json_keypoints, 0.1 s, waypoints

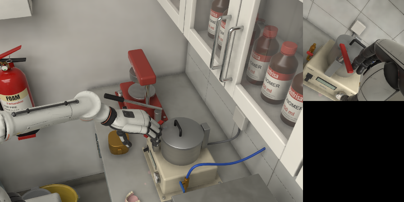R 522 193 244, 18 0 -98, 98 -1 18, 70, tips 21 21 177, 29 114 178, 6 112 178, -18 113 173, -39 116 155. Camera 326 -592 1130, 22 73 -65, 96 -29 1
{"arm": {"points": [500.7, 192.8, 362.3, 477.8, 192.9, 236.1, 566.7, 192.4, 252.3], "thumb": [21.0, 21.3, 176.5], "index": [29.1, 113.8, 178.3], "middle": [5.7, 112.1, 177.5], "ring": [-17.6, 112.6, 172.7], "little": [-39.0, 115.6, 154.9]}}

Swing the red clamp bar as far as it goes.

{"arm": {"points": [489.3, 204.8, 361.7, 467.3, 205.6, 236.1, 552.4, 206.3, 250.9], "thumb": [21.1, 21.4, 176.6], "index": [29.8, 107.0, 177.6], "middle": [5.8, 111.9, 177.5], "ring": [-17.7, 112.4, 172.7], "little": [-38.9, 115.4, 154.9]}}
